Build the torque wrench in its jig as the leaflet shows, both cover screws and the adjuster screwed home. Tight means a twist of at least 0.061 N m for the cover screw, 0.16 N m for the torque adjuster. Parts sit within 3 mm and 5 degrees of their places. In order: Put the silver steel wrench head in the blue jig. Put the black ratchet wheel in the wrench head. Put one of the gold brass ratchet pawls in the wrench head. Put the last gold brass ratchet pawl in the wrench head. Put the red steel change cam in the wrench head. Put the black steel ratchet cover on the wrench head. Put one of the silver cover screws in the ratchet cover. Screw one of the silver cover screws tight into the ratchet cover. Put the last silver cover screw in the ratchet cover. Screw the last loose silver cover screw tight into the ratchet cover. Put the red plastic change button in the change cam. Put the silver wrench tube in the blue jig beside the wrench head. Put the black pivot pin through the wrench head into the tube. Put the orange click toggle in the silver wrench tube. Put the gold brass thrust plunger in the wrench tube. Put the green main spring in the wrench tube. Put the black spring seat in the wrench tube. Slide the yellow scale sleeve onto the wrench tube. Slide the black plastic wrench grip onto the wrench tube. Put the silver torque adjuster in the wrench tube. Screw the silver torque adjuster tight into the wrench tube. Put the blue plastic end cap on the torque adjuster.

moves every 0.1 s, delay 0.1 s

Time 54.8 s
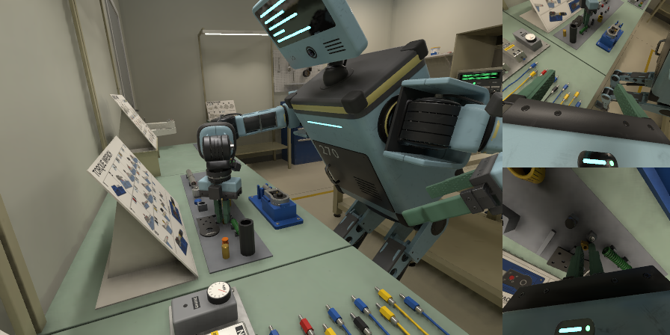C516 R474589418499600501596501472011e471532495 L561544341443558558572500570110e660531340

R500495500
R500493500
R500491499
R500490499500501500500
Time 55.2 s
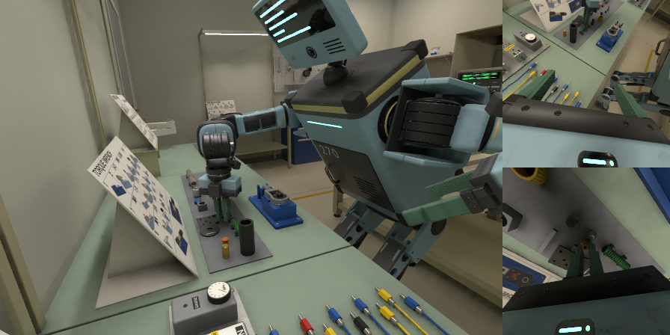C516 R474587418499600500596501472011e471531495 L561544341443558558572500570110e660531340

R499489500500506500500
R499489500500512500500
R500490500500515500500
R501491500500516500500e499492500
